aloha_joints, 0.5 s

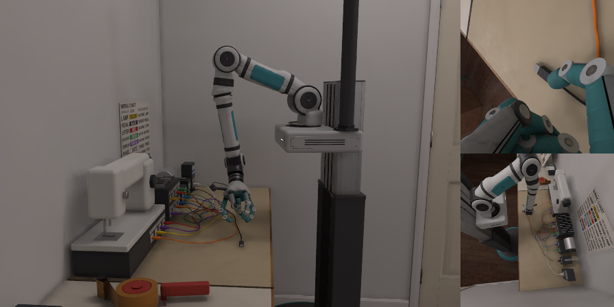R joints -6 57 133 -76 -44 -159, 335 199 86, -4 67 -74, -55 -63 -54, 40, tips 0 26 110, 29 -10 142, -16 -18 76, -20 27 143, -27 -9 146. Torso joints 814. Base. Camera 383 1657 561, -1 -99 -15, -100 1 0
[-0.103, 1.001, 2.320, -1.330, -0.762, -2.775, 0.25, 0.000, 0.026, 0.110, 0.029, -0.010, 0.142, -0.016, -0.018, 0.076, -0.020, 0.027, 0.143, -0.027, -0.009, 0.146, 0.814, 0.000, 0.000, 0.000]

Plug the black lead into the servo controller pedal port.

[-0.217, 1.128, 2.221, -1.265, -0.772, -2.807, 0.26, 0.000, 0.028, 0.107, 0.032, -0.010, 0.143, -0.016, -0.018, 0.078, -0.020, 0.028, 0.143, -0.027, -0.009, 0.146, 0.814, 0.000, 0.000, 0.000]
